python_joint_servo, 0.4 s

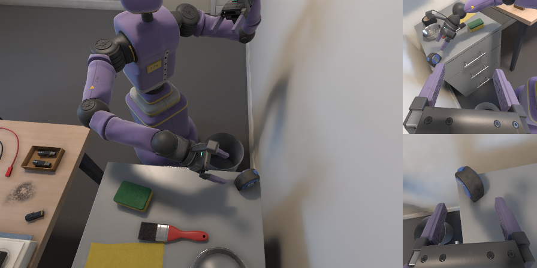R joints 104 43 -88 74 -76 34 -17, 598 -112 233, 65 56 -52, 65 -76 0, 68. L joints 76 50 2 120 -64 88 -22, 330 125 420, 31 -89 -34, -91 -17 -37, 68. Torso joints 130. Camera 749 -319 799, -41 35 -84, 64 76 0
right.servo_j([1.815, 0.744, -1.532, 1.291, -1.329, 0.591, -0.303])
right.gripper.move(0.068)
left.servo_j([1.335, 0.869, 0.039, 2.103, -1.113, 1.535, -0.376])
left.gripper.move(0.068)
torso.move(0.130)

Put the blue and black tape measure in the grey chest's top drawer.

right.servo_j([1.799, 0.711, -1.526, 1.249, -1.326, 0.584, -0.323])
left.servo_j([1.335, 0.869, 0.039, 2.102, -1.113, 1.535, -0.377])
